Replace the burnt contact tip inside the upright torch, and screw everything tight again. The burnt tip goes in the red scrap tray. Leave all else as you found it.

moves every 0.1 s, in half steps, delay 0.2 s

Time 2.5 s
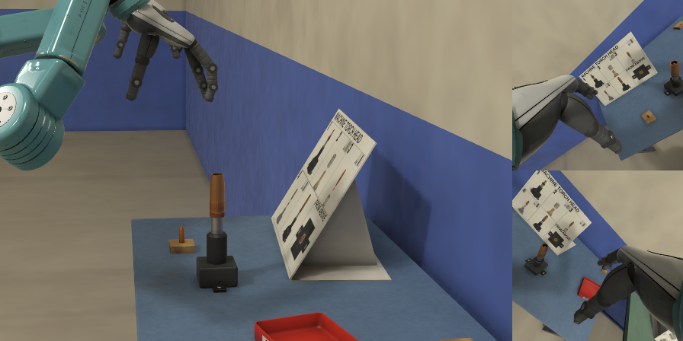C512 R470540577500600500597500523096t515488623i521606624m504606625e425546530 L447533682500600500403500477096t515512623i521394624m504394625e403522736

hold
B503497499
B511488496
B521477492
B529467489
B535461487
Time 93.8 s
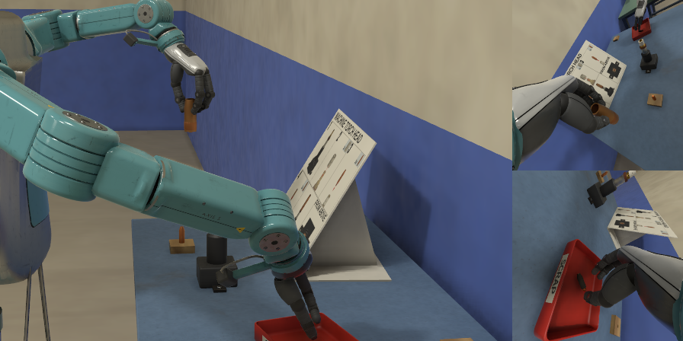C512 R525618548538593499502500600037t515521624i524573626m506574625e450545496 L467564707500600501412500548017t515470624i525437625m505438624e380527745

R493384514499500509500
R481394543501500508500
R468420572501500508500e509462505
R455450599499500507500e517468515
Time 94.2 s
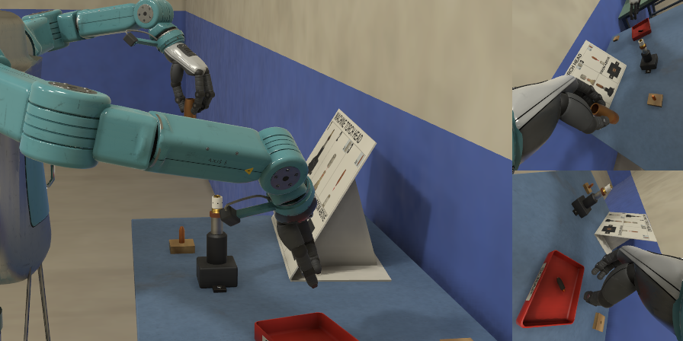C512 R523593552532595500502500600037t515521624i524573626m506574625e449536494 L467564706500600501412500548018t514470624i525437625m507437624e380527745

R449474615499500507500e525476524
R446486623501500508500e535482535
R445492621501500508500e537484541 Lt504475490i496514495
R445494617501500508500e541482550
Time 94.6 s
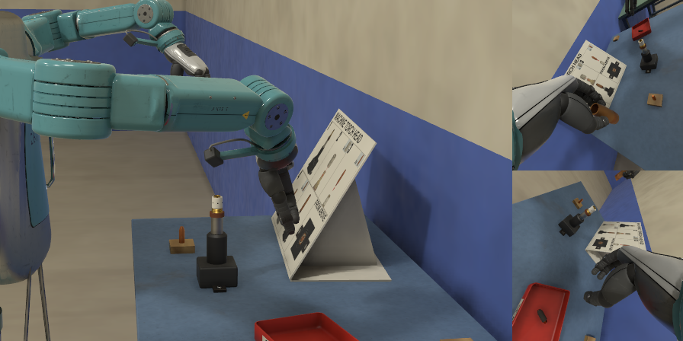C512 R514586571528596499502501600037t515521624i524573626m506574625e454530499 L467564707500600501412500548018t514470624i525437625m507437624e380527745

R444496615501500508500e541480556
R444498615501500508500 Lt504473490i497515495m499513494
R445500617502500506500 Lt504472489i497516494m499514493
R447502616502500506500
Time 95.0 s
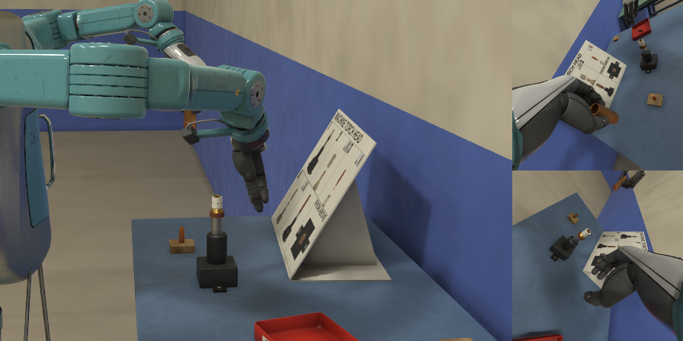C512 R502585596522597499502501600037t515521624i524573626m506574625e463526511 L467564706500600501412500548018t515470624i524437625m507437624e380527745

R447500616501500508500e538486595
R445498617501500508500e532484601
R445498617501500506500e526494602
R443500616501500506500e519500605
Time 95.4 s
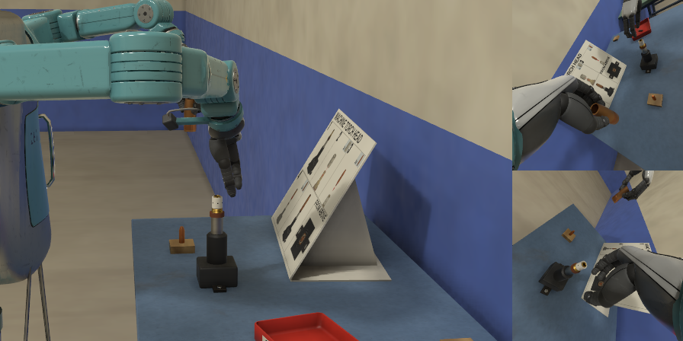C512 R490585621517598499502501600037t515521624i524573626m506574625e471523531 L467564706500600501412500548018t515470624i524437625m506437624e380527745

R443504616501500508500e510498611
R442502618503500507500
R443510616502500506500
R447520611502500506500
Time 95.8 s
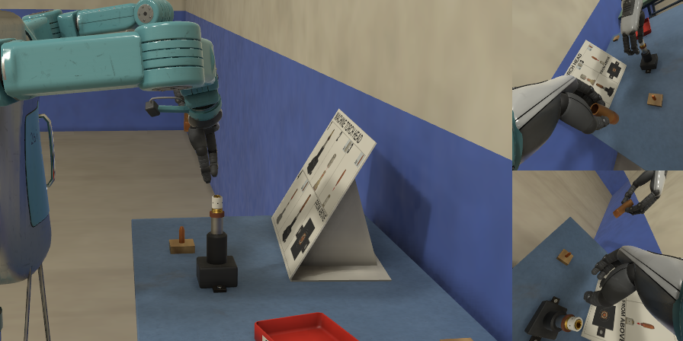C512 R476585649511599499502501600037t515521624i524573626m506574625e474523555 L467564707500600501412500548018t515470624i524437625m506437624e380527745

R456546595501500506500e483564592
R470580572501500506500e480612565
R484600544503500507500e477632538
R497598519503500507500e475618513
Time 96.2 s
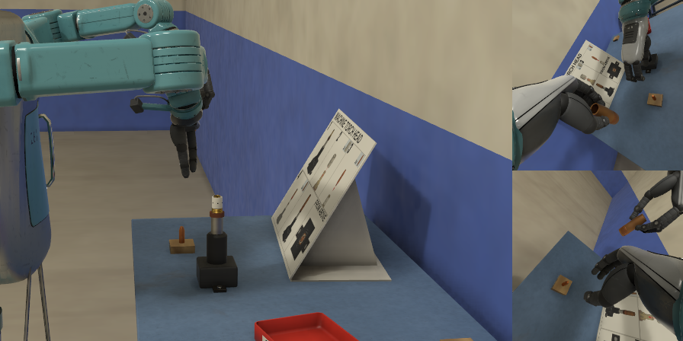C512 R466592668507600499502501600037t515521624i524573626m506574625e470537575 L467564707500600501412500548018t515470624i524437625m506437624e380527745

R503580501502500506500e478590499
R503556497501500506500e482560494
R502532495
R500514496
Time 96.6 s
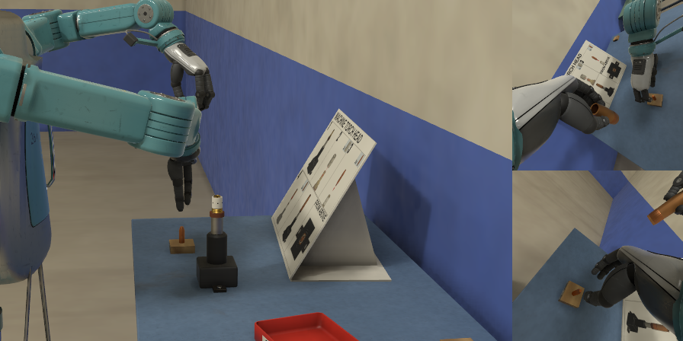C512 R465611672501600500502500600037t515521624i524573626m506574625e465556577 L467564706500600501412500548018t515470624i524437625m506437624e380527745

R501504497
hold
hold
hold
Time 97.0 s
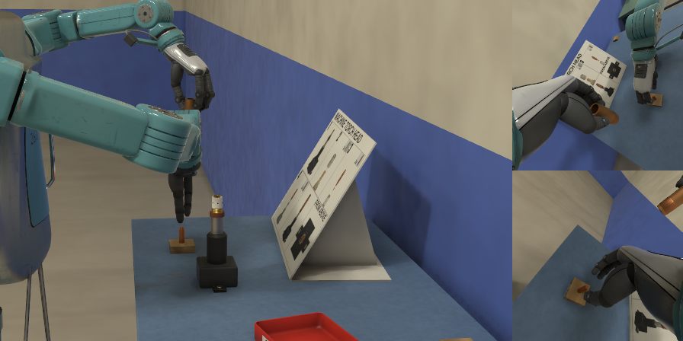C512 R465614672500600500502500600037t515521624i524573626m506574625e465558576 L467564707500600501412500548018t515470624i524437625m506437624e380527745

R500514500
R499530498
R499538498
R499538498
R500532500
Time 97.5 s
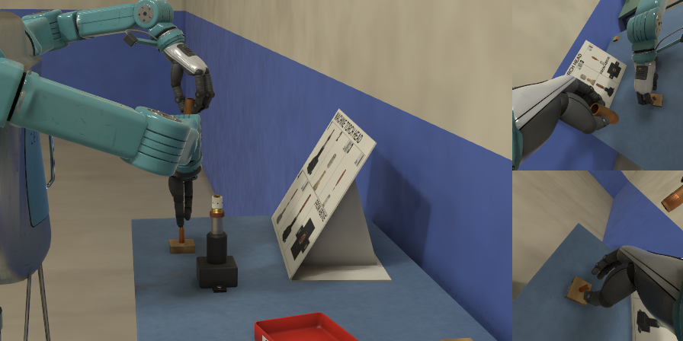C512 R465618672500600500502500600037t515521624i524573626m506574625e464560576 L467564707500600501412500548018t515470624i524437625m506437624e380527745

R502524499
hold
R500504500
hold
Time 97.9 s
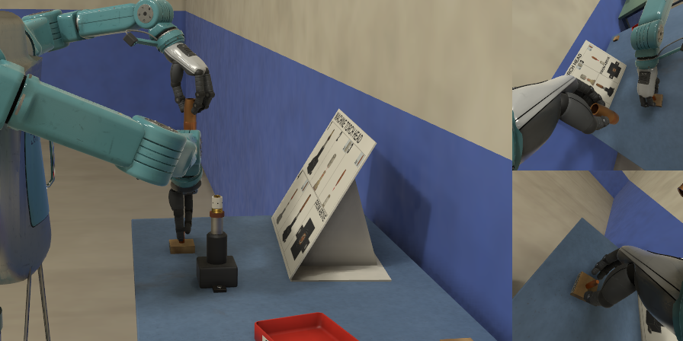C512 R465624671500600500502500600037t515521624i524573626m506574625e462563577 L467564707500600501412500548018t515470624i524437625m506437624e380527745

hold
Rt501503501i500496500m500497500
Rt501505501i500494500m500495500
Rt500505500i500494500m500495500
Rt500506500i500494500m500495500
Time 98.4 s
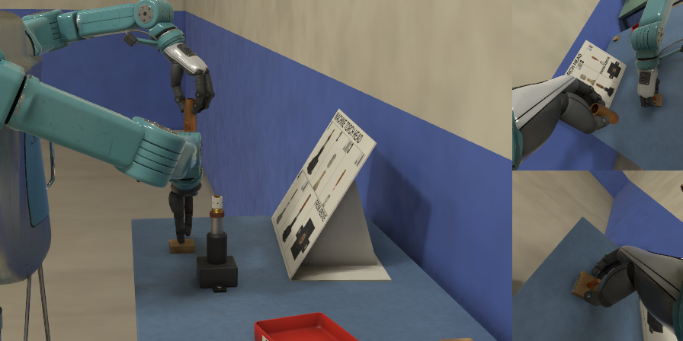C512 R465624671500600500502500600033t515523625i524570626m506571625e462563577 L467564707500600501412500548018t515470624i524437625m506437624e380527745

Rt500506500i500494500m500495500
Rt500505500i500494500m501495500
Rt500505500i500494500m501495500
Rt500505500i500494500m500495500
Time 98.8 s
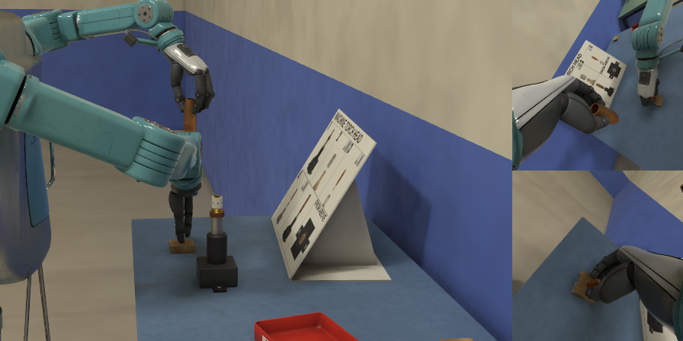C512 R465624671500600500502500600019t515530625i524563626m506565626e462563577 L467564707500600501412500548018t515470624i524437625m506437624e380527745

Rt500505500i500494500m500494500
Rt500505500m500494500
Rt500502499i500498499m500499499
Rt500506498i499496499m500498499
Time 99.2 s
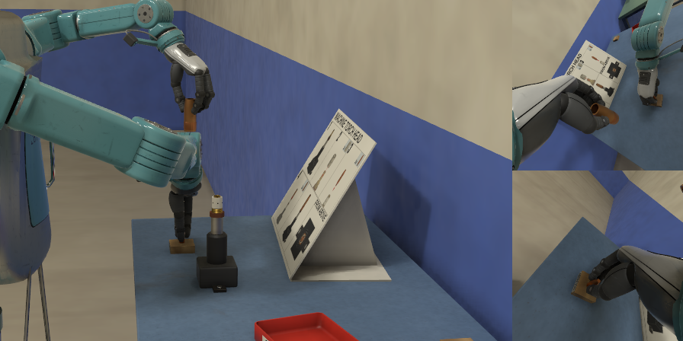C512 R465624671500600500502500600008t515535625i524556626m507559626e462563577 L467564707500600501412500548018t515470624i524437625m506437624e380527745

R500498500
R500488500t500504499i499497499
R500474500500498500500t501504499
R497456499500486500500t501505499i500497499m500498499
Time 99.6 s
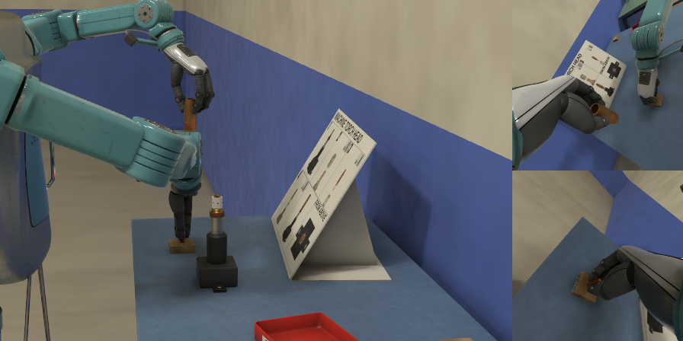C512 R465623671500600500502500600005t515537624i524555626m507558625e463563577 L467564707500600501412500548018t515470624i524437625m506437624e380527745

R498438496500472500500t501506498
R505412496500454500500i499496499m499497499
R511392489500438500500t501506498
R518390466499424503500t501507498i499495498m499496498e517426510
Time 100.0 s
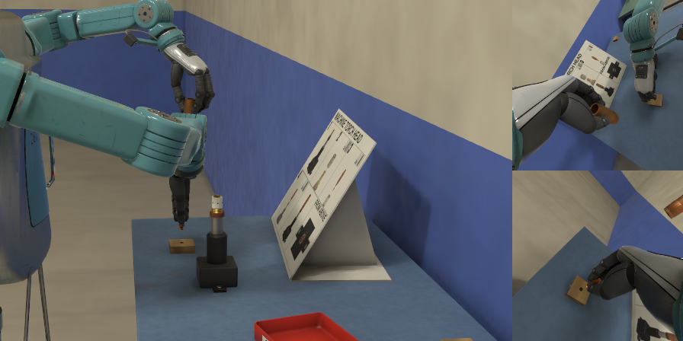C512 R466607671501600500476500597004t515537624i524555626m506558625e465556577 L467564706500600501412500548018t515470624i524437625m506437624e380527745

R528400438499416503500t501508498m500496498e518420501
R539420418501416502500e514432496
R544440405501420502500e509452496
R547452400498424501500e504464494
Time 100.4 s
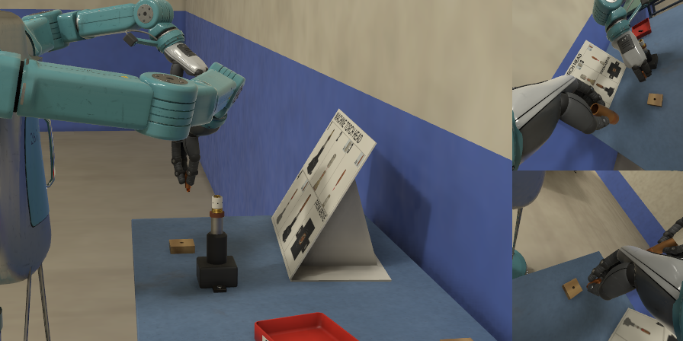C512 R473588657500600501426500567003t515538624i524554625m506557625e469542577 L467564707500600501412500548018t515470624i524437625m506437624e380527745

R545456396498426501500e503462492
R546460394498428501500e504458494
R545464396498432501500e502464495 Lt505471488
R534486416497440499500
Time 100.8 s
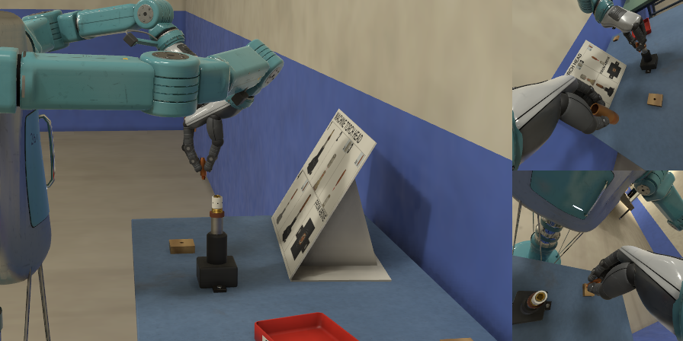C512 R481580638500600501404499526002t515538624i524554625m506557625e470534575 L467564707500600501412500548018t515470624i524437625m506437624e380527745

R521510441497450499500
R510524467496468500500
R503526488
R501518497t501507498i499497499
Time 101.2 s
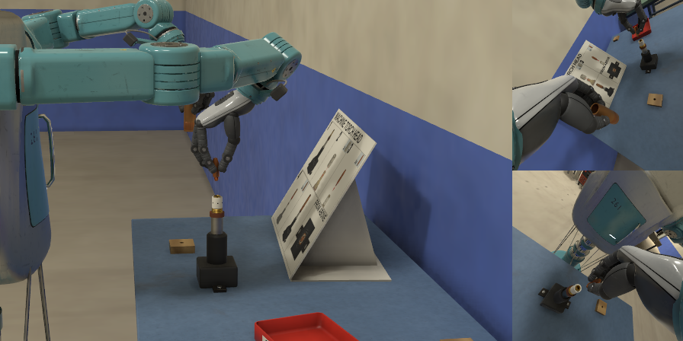C512 R486580625500600501400500491002t515538624i524554625m506557625e470532574 L467564707500600501412500548018t516470624i524436625m506437623e380527745

R500508500t501505499m500497499
hold
Ri499498499
hold
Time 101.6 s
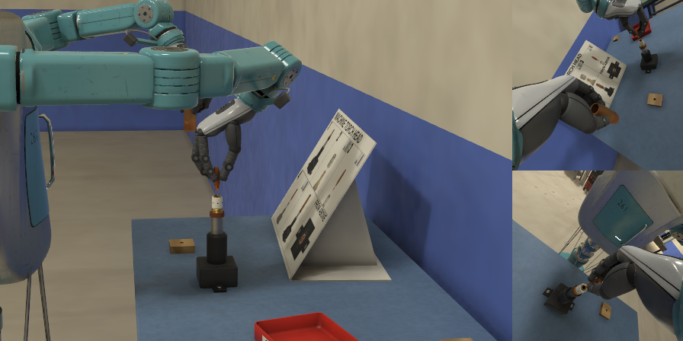C512 R486582625500600500401500490003t515537624i524554625m506557625e470534575 L467564707500600501412500548018t516470624i524436625m506437623e380527745

hold
R499502498 Lt503471489m499514494
R501504497501500502500
R503508497
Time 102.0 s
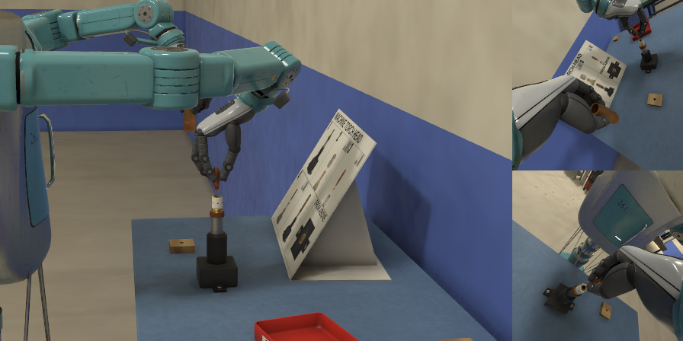C512 R486582624500600500401500490003t515537624i524554625m506557625e470534575 L467564707500600501412500548018t516470624i524436625m506438624e380527745

R501510497
R501512497 Lt502473489m500512494
R501510497 Lt502474490i498515495
R499510498 Li498514495
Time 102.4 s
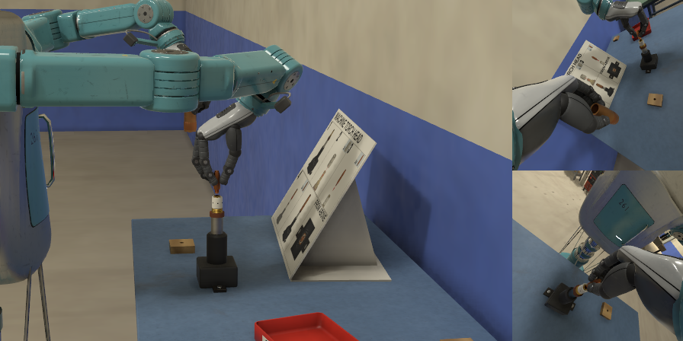C512 R487584624499600500401499490003t515537624i524554625m506557625e470535575 L467564707500600501412500548018t516470624i524436625m505438624e380527745

R499512498
R500510500 Lt502475491m500512495
R500498500t500508497m500497498
hold
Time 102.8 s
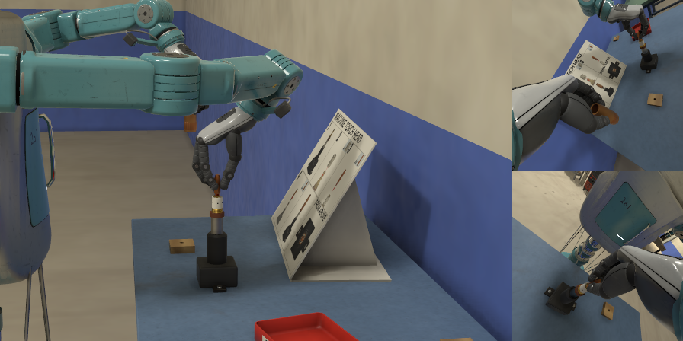C512 R487586624499600500400499490003t515537625i524554625m506556624e470536575 L467564707500600500412500548018t516470624i524437625m506438624e380527745

hold
hold
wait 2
R499498498500526500500i499497499m500496498e509492470
R499500498499556498500t500509497
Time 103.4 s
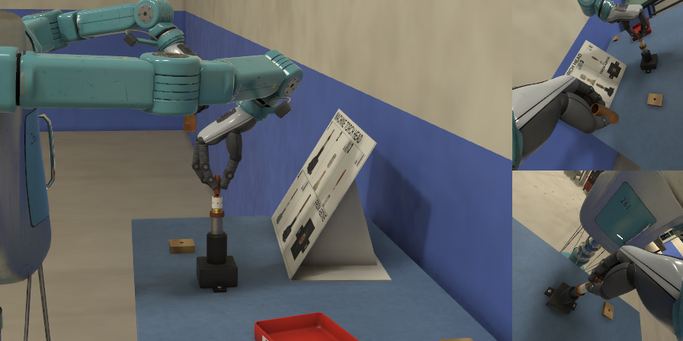C512 R487586624499600500401499490003t515537624i524554625m506557624e470536575 L467564707500600501412500548018t515470624i524437625m506438624e380527745

R499500498499582498500
R500500500500600500500m500495498
R500500500502610499500e509504377
R502500499502612499500 Lt501476491
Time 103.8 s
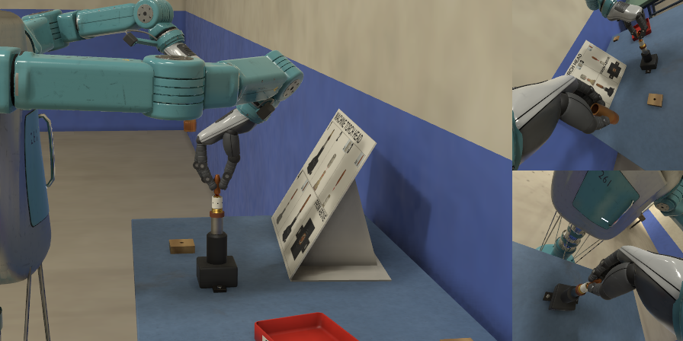C512 R486586624500600499410501543003t515538624i523554625m507557624e474537557 L467564707500600500412500548018t515470624i524437625m506438624e380527745

R503500501503612501500
R503500501503610501500e488468410
R503500501503598501500
R503500501502584499500
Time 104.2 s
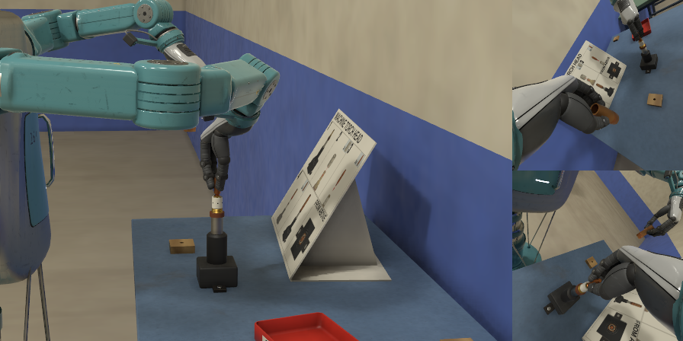C512 R486586624500600499478501598003t515538624i524554625m507558624e473533536 L466564706500600500412500548018t515470624i524437625m506437624e380527745

R503502501502578499500
R503502501502576499500e495472493
R503502501500576500500e500512496
R503502501500580500500e505540507
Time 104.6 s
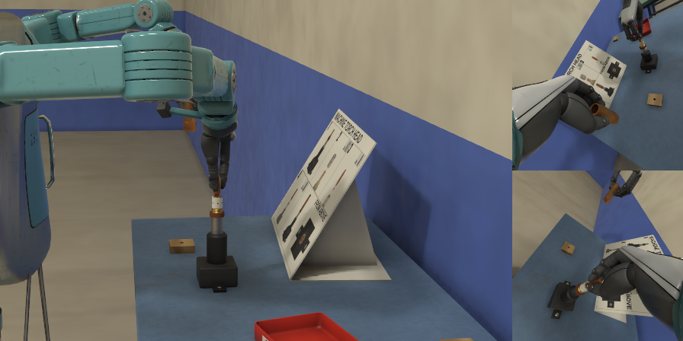C512 R486586624500600499528501596003t515538624i524554625m507557624e471524530 L466564707500600500412500548018t515470624i524437625m506437624e380527745

R504502500500590500500 Lt503475491
R504502500500600500500
R503502501500608500500
R502502499500612500500e510498596
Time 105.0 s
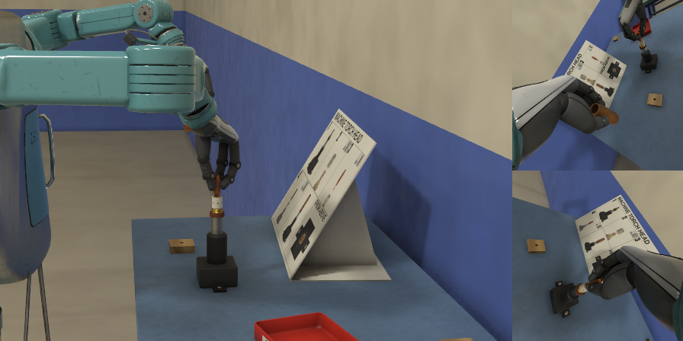C512 R486586624499600500585501552003t515537624i524554625m507557624e473530536 L466564707500600501412500548018t515470624i524437625m506437624e380527745

R502502499499612498500e505492600
R502502499497610499500e498494603
R502502499498610501500e489472602
R501502497498610501500e481458599
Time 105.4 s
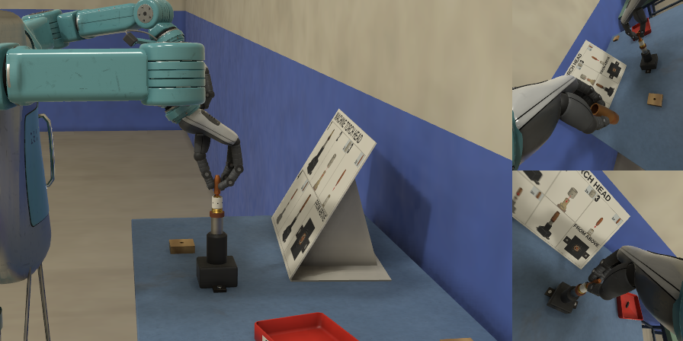C512 R486586625499600501599501483003t515537624i523554625m507556624e474530557 L466564707500600501412500548018t515470624i524437625m506437624e380527745

R501500497497610499500e481500584
R501500497497610499500e481522569
R500502496500610500500e479502563
R500504496500602500500e478482555
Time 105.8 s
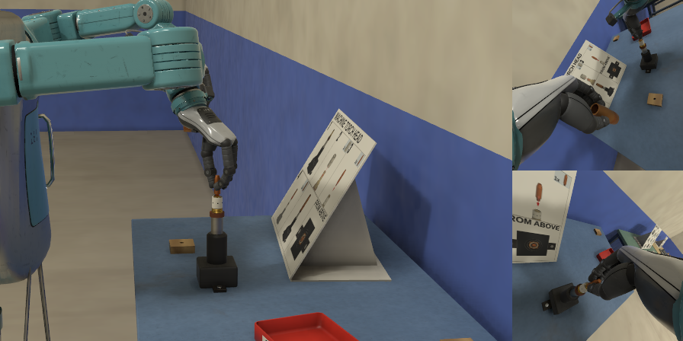C512 R486586625499600500555500417003t515537624i523554625m507556624e470528575 L467564707500600501412500548018t515470624i524437625m506437624e380527745

R499502498500578500500e482486540
R497504499498556501500i500498500e478468535
R497504499500540500500e472442536
R500502500502524499500
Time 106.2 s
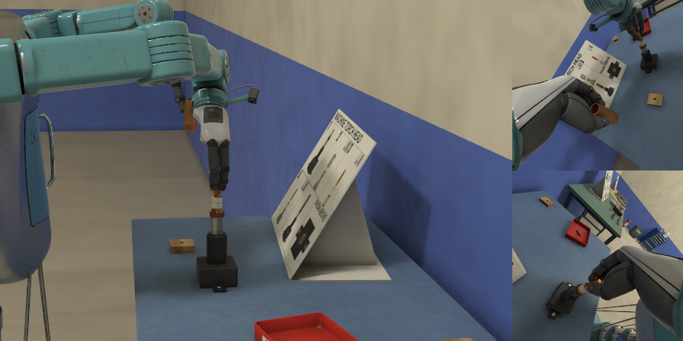C512 R486586624500600500498500400003t515536624i523553625m507556624e465523585 L467564707500600501412500548018t515470624i524437625m506437624e380527745

Re492484508
hold
hold
R500500500500500500500
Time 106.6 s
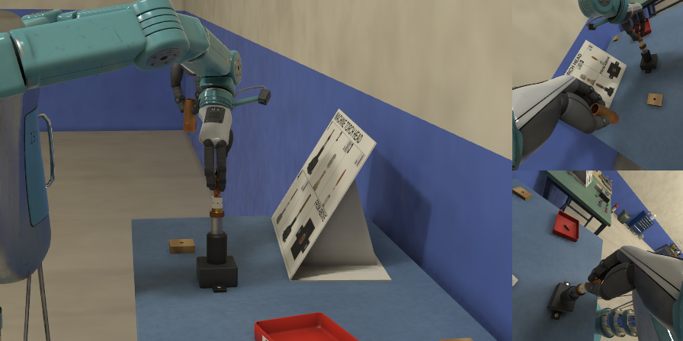C512 R486586625500600500487500401003t515537624i524553625m507556624e463518588 L467564707500600501412500548018t515470624i524437625m506437624e380527745

hold
hold
hold
R500500500500500500500
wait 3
R499500498500498500500t501508498
R499502498500494500500t500504499i500499499m500498499e504504494
R501502497500490500500t500499500i500501500m500501500e507508491
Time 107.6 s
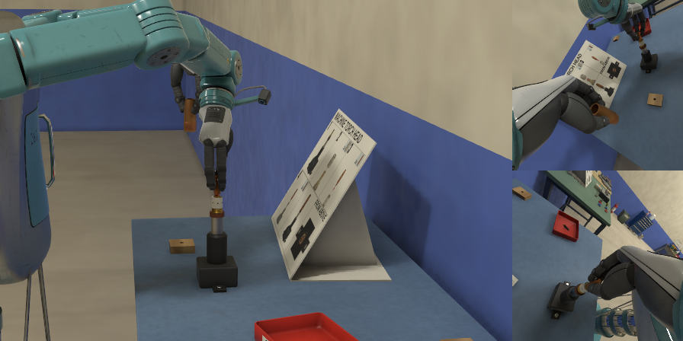C512 R486586625500600500487500401003t515537624i524554626m507556624e463518588 L467564707500600501412500548018t515470624i524437625m506437624e380527745

R499502498500484500500e507506491
R499502498500466500500t500498500i500502500m500502500e512506482
R500500500501444502500i500503500m500503500e519514468
R500500500501420502500t500497499i500505500m500505500e527526456
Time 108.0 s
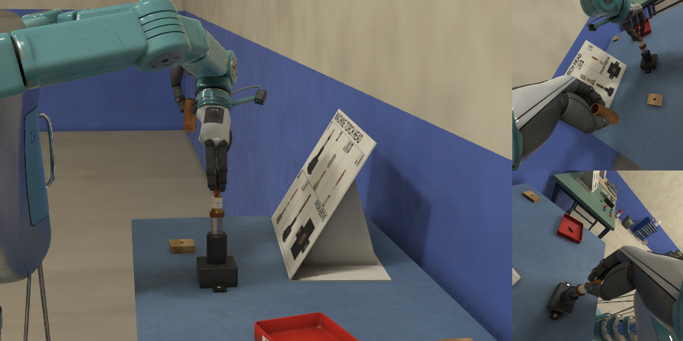C512 R486586624500600500502500400007t515534625i524555625m507557624e464519585 L467564707500600501412500548018t515470624i524437625m506437624e380527745

R500500500500404500500t500491499i500511500m500509500e530534437
R500500500502398499500t500492500m500507501e528530434
R500498500502398499500t500495500
R500498500501396497500
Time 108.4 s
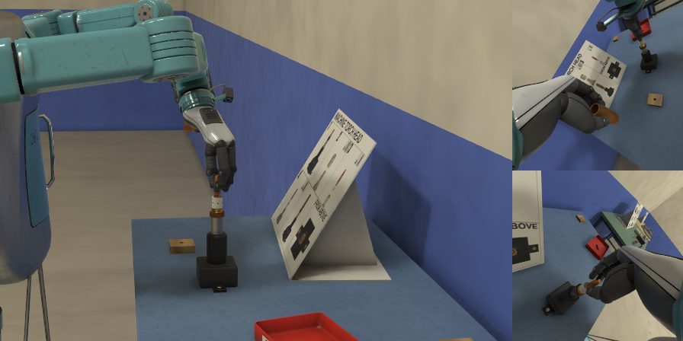C512 R486586624499600500563501422022t515528624i524564625m507565624e470525573 L467564707500600500412500548018t515470624i524437625m506437624e380527745

R500500500499396498500
R499500498500396500500
R499500498501396502500e504484407
R499500498501396502500
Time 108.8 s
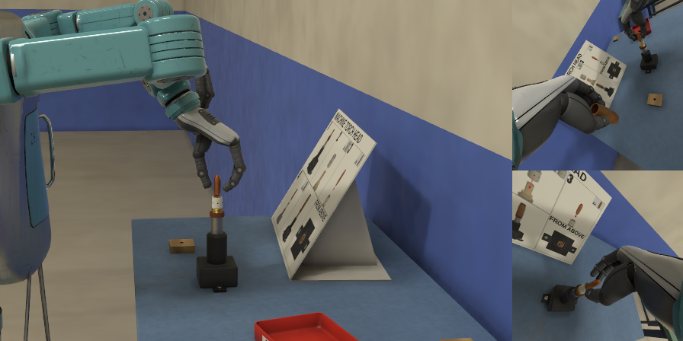C512 R486586624500600500599500488025t515527624i524567625m507567625e473521557 L467564707500600500412500548018t515470624i524437625m506437624e380527745

R498500501501396502500e494498409
R500500500500396500500
R500500500500398500500e488498431
R502500499501408502500
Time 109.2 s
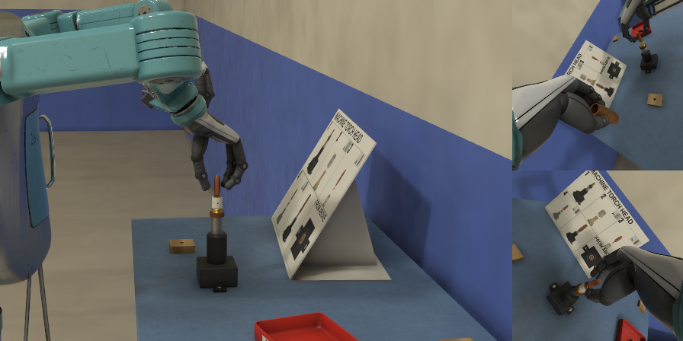C512 R486586624500600499579500561025t515527624i524567625m507567625e472520538 L467564707501600500412500548018t515470624i524437625m506437624e380527745

R502500499501420502500
R503500501503428501500
R504500500503430501500
R504500500501428502500
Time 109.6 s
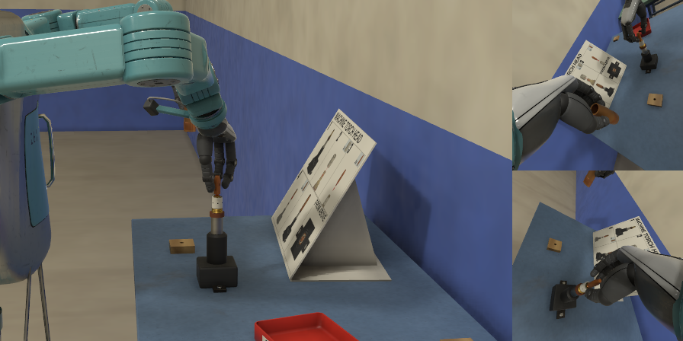C512 R486586624500600500523500597025t515527624i524567625m507567625e471521531 L467564707500600500412500548018t515470624i524437625m506437624e380527745

R502500499500424500500
R498500501500414500500
R498500501500404500500
R498500501500396500500
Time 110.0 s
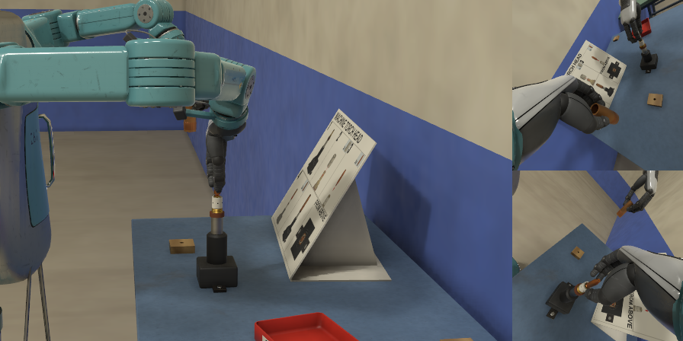C512 R486586624500600500473500596025t515527624i524567625m507567625e473531535 L467564706500600501412500548018t515470624i524437625m506437624e380527745

R500500500500394500500
R500500500500394500500e501504610
R500500500499394498500
R500500500498394496500
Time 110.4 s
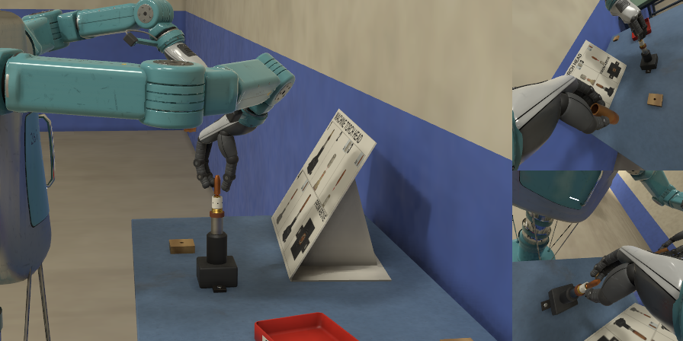C512 R486586624499600501414499551025t515527624i524567625m507567625e474536554 L467564707500600501412500548018t515470624i524437625m506437624e380527745

R501500502498398496500
R501500502497414497500e473484594
R500500500497434497500
R501498497497462497500
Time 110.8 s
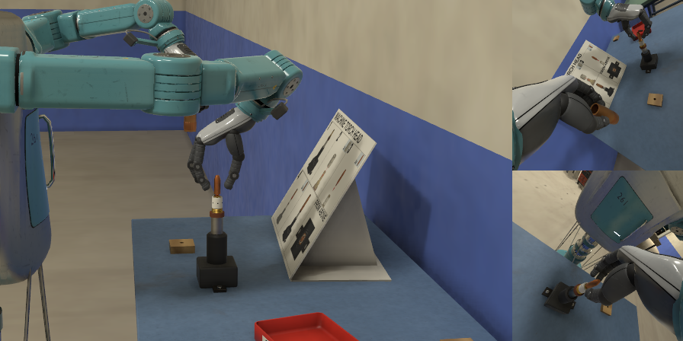C512 R486586625499600501402499482025t515527624i524567625m507567625e470535576 L467564707500600501412500548018t515470624i524437625m506437624e380527745

hold
R502500499
hold
Rt500502500i500497500m500497500
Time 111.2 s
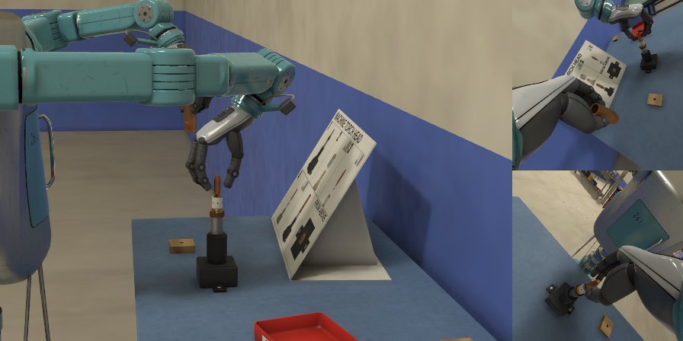C512 R486586624499600500406499466025t515527624i524567625m507567625e468534581 L467564706500600501412500548018t515470624i524437625m506437624e380527745

Rt500504500i500495500m500496500
Rm500495500
Rt500503500i500495500m500495500
Rt500503500i500495500m500495500
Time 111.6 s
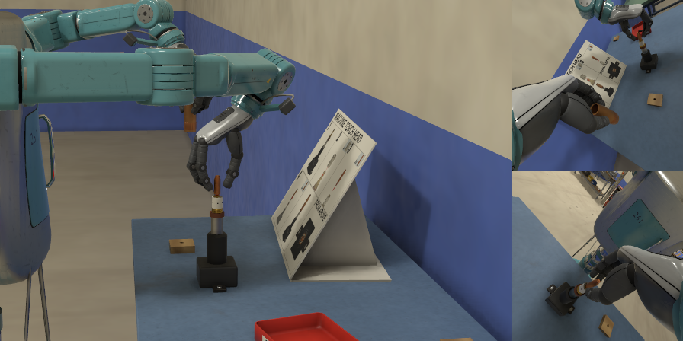C512 R486586624500600500406500466018t515529624i524563625m507563625e468534581 L467564707500600501412500548018t515470624i524437625m506437624e380527745

Ri500495500m500495500
Rt500503500i500496500m500496500
Rt500503500
Rt500503500
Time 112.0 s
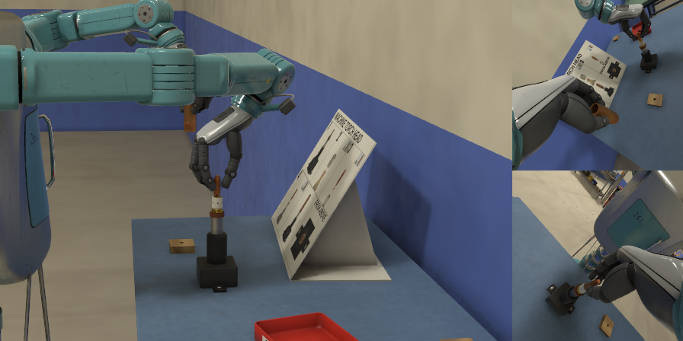C512 R486586624500600500406500466010t515532624i524557625m507557625e468534581 L467564707500600501412500548018t515470624i524437625m506437624e380527745

Rt500503500
R500500500500506500500t500499500
R500500500500528500500t500504499i499497499m499497499
R500502500502556499500t500507498i499496498m499496498
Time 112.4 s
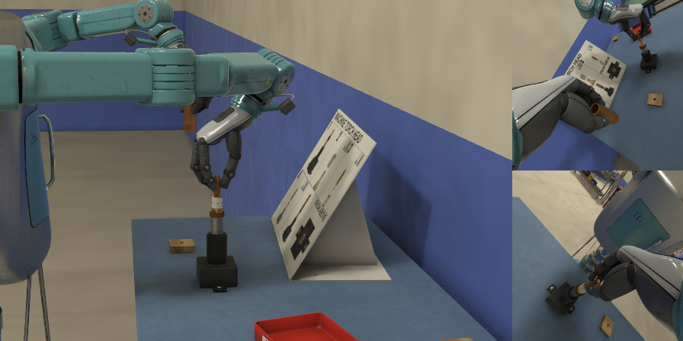C512 R486586624500600500405500468007t516534624i524556625m507557625e468534580 L467564707500600500412500548018t515470624i524437625m506437624e380527745

R501502497502582499500t500505499i499497499m500497499e528506417
R501500497500598500500t501505498i499497499m500498499
R499500498500604500500t502506498i499496499m500497499
R499500498500606500500t502508498i499495499e510502381
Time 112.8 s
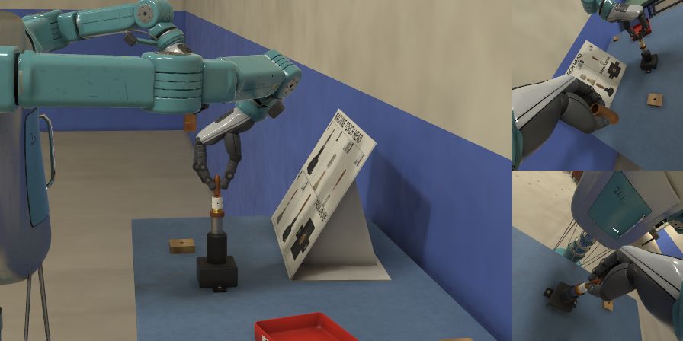C512 R486586624501600500402501521004t514536624i524555625m506555625e473535565 L467564707500600500412500548018t515470624i524437625m506437624e380527745

R501500497503608501500t502509497m500496498
R501500497503608501500t502511497i499495498m500495498e494482394
R499502498503608501500t503512496i498494497
R500502500502604499500m499494497e486444432
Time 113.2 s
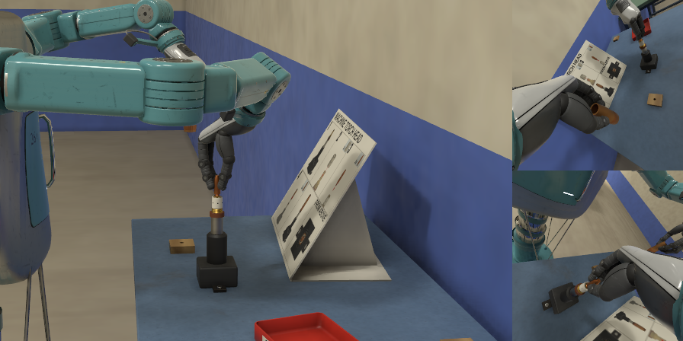C512 R486586624501600499446501584003t515536623i524554625m507555625e474534541 L467564707500600500412500548018t515470624i524437625m506437624e380527745

R500502500502588499500
R500500500502574499500i499494498 Lm500513494
R500500500501570502500
R498502501501570502500e497476503
